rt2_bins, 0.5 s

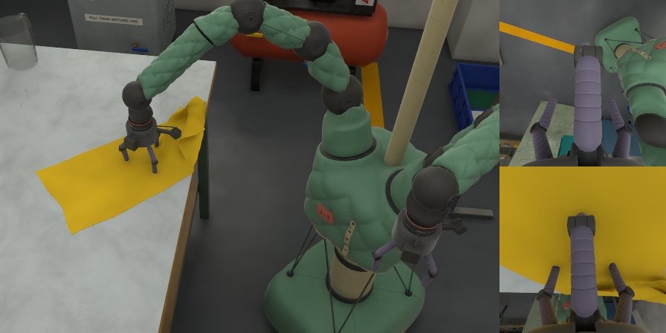R 520 -458 821, 0 -1 -100, -12 -99 1, 100. L 369 302 1046, 0 0 -100, 0 -100 0, 102. Camera 1048 569 2027, -46 -50 -73, -77 64 4

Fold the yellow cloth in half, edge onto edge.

0 121 150 128 129 129 61 6 128 128 128 128 128 128 0
